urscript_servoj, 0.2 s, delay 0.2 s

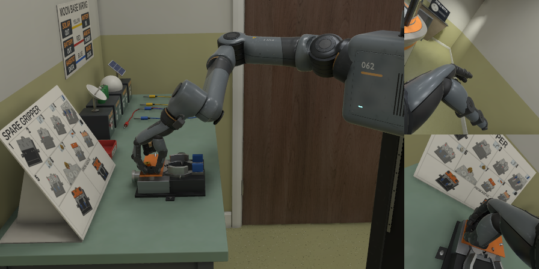R joints 51 85 -65 112 47 -77 102, 590 -405 900, 1 1 -100, 62 -78 0, 17, tips 17 28 123, 25 59 124, 6 65 125, -14 43 56. L joints -32 44 44 144 -116 42 -90, 448 286 1119, 71 -68 -21, -69 -73 3, 96, tips 17 13 122, 29 -106 123, 6 -107 125, -18 -107 121. Torso joints 607. Camera 1203 529 1396, -61 -71 -34, -76 65 -2
servoj([0.8848, 1.4764, -1.1366, 1.9509, 0.8254, -1.3366, 1.7758]) # right
rq_move(210) # right
set_thumb([0.017, 0.028, 0.123]) # right
set_index([0.025, 0.059, 0.124]) # right
set_middle([0.006, 0.065, 0.125]) # right
set_ring([-0.014, 0.043, 0.056]) # right
servoj([-0.5546, 0.7704, 0.7725, 2.5098, -2.0309, 0.7406, -1.5683]) # left
rq_move(0) # left
set_thumb([0.017, 0.013, 0.122]) # left
set_index([0.029, -0.106, 0.123]) # left
set_middle([0.006, -0.107, 0.125]) # left
set_ring([-0.018, -0.107, 0.121]) # left
set_torso([0.607])

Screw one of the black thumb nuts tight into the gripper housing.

servoj([0.9235, 1.3562, -1.1226, 1.8644, 0.8674, -1.5875, 2.0065]) # right
rq_move(255) # right
set_thumb([0.026, 0.054, 0.113]) # right
set_index([0.024, 0.049, 0.120]) # right
set_middle([0.006, 0.048, 0.117]) # right
set_ring([-0.013, 0.042, 0.056]) # right
servoj([-0.5561, 0.7695, 0.7729, 2.5099, -2.0288, 0.7390, -1.5704]) # left
